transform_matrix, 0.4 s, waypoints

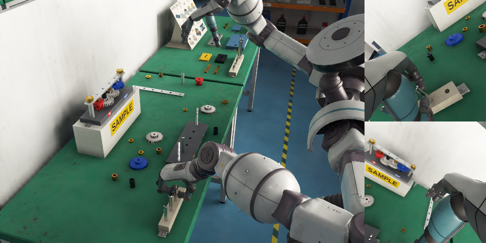R 683 -118 371, 0 0 -100, 100 0 0, 119, tips 21 -13 152, 30 130 154, 6 130 155. L 584 436 52, 10 1 -99, -99 -5 -10, 6, tips 24 -38 134, 27 -73 135, 9 -54 93. Base. Camera 266 1194 877, 30 -78 -55, -93 -36 0
right matrix: 0.000 1.000 0.000 0.683 1.000 0.000 0.000 -0.118 0.000 0.000 -1.000 0.371; gripper: 0.119; thumb: 0.021 -0.013 0.152; index: 0.030 0.130 0.154; middle: 0.006 0.130 0.155
left matrix: 0.053 -0.993 0.102 0.584 -0.999 -0.052 0.008 0.436 -0.003 -0.103 -0.995 0.052; gripper: 0.006; thumb: 0.024 -0.038 0.134; index: 0.027 -0.073 0.135; middle: 0.009 -0.054 0.093
base: 0.000 0.000 0.000

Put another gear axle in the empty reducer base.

right matrix: -0.001 1.000 0.000 0.683 1.000 0.001 -0.001 -0.118 -0.001 0.000 -1.000 0.371
left matrix: 0.053 -0.993 0.103 0.584 -0.999 -0.052 0.009 0.436 -0.003 -0.103 -0.995 0.053; gripper: 0.000; thumb: 0.024 -0.044 0.134; index: 0.028 -0.065 0.135
